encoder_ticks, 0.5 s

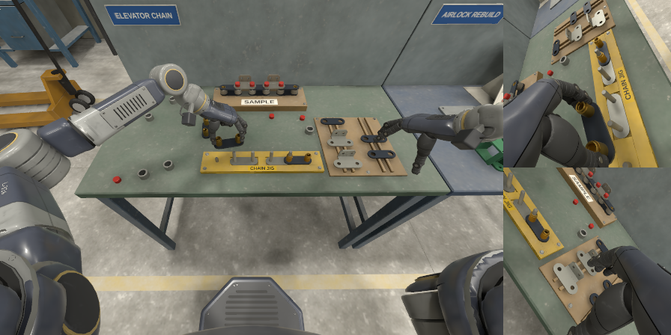R joints 85 68 -60 104 83 -87 -14, 431 -369 1042, 0 0 -100, 90 43 0, 96, tips 15 -12 123, 21 106 124, 4 106 125, -13 107 122, -28 104 102. L joints 35 81 -84 75 103 -64 -40, 549 76 970, 0 0 -100, -26 96 0, 73, tips 14 -4 126, 25 -91 127, 5 -93 126, -10 -43 56, -22 -42 51. Torso joints 582. Base. Head 0 54. Camera 107 -1 1433, 58 0 -81, 0 -100 0
3011,2826,1368,3231,2995,1059,1884,96,15,-12,123,21,106,124,4,106,125,-13,107,122,-28,104,102,2443,2974,1096,2899,3220,1320,1593,73,14,-4,126,25,-91,127,5,-93,126,-10,-43,56,-22,-42,51,582,0,0,2048,2048,2666

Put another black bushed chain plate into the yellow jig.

3012,2826,1367,3232,2995,1059,1884,96,15,-12,123,21,106,124,4,106,125,-13,107,122,-28,104,102,2245,2967,1103,2771,3250,1304,1500,58,16,-43,121,20,-72,127,9,-72,124,-10,-44,56,-21,-42,51,582,0,0,2048,2048,2666
